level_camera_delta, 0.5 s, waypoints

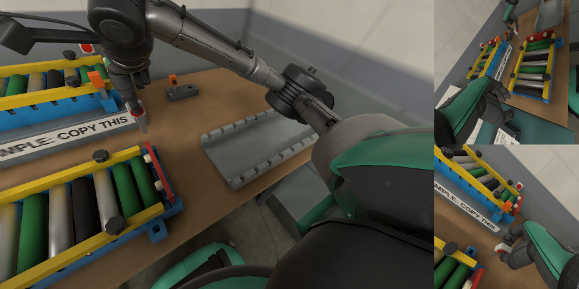R -169 234 295, 0 100 0, -56 0 83, 12, tips 15 31 124, 23 58 125, 6 59 125, -10 43 56, -22 42 51. L -459 181 -79, 0 100 0, -23 0 -97, 24, tips 15 -27 124, 21 -66 125, 4 -66 125, -13 -67 122, -28 -69 110. Base. Head -32 42. Camera 1246, 7 77 64, 100 -9 0

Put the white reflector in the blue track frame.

R463514464500500500488t503519494i498490496m500491496r500500500l501499501 L500500500t500500500i500499501m500500500l500500500
